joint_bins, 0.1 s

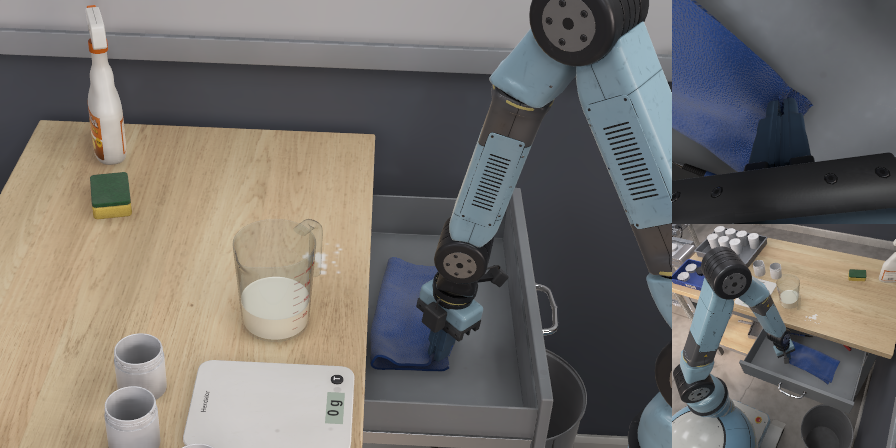R joints 36 27 2 141 -24 5 -57, 510 -250 777, 9 -9 -99, -70 70 -13, 4. Camera 635 1134 1990, 3 -82 -57, -100 -5 2

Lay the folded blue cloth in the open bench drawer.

125 128 125 129 128 126 129 86
